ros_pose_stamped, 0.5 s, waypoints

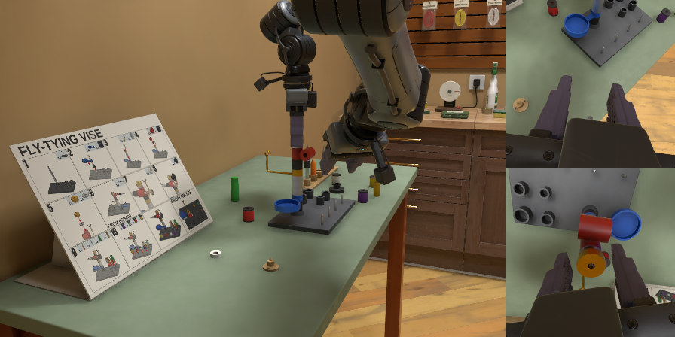R 301 -191 201, 0 0 -100, -19 98 0, 45. L 174 36 199, 38 -67 -64, -87 -49 0, 42. Base. Camera 58 954 424, 29 -93 -24, -96 -29 -3
right_pose: {position: {x: 0.3009, y: -0.1914, z: 0.2009}, orientation: {x: -0.094, y: 0.996, z: 0.001, w: 0.002}}
right_gripper: {position: 0.0455}
left_pose: {position: {x: 0.1736, y: 0.0359, z: 0.1987}, orientation: {x: 0.781, y: -0.458, z: 0.366, w: 0.213}}
left_gripper: {position: 0.0415}
base: {forward: 0.0000, left: 0.0000, turn_left: 0.000}

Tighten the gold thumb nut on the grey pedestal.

right_pose: {position: {x: 0.3008, y: -0.1914, z: 0.2008}, orientation: {x: -0.093, y: 0.996, z: 0.001, w: 0.002}}
right_gripper: {position: 0.0395}
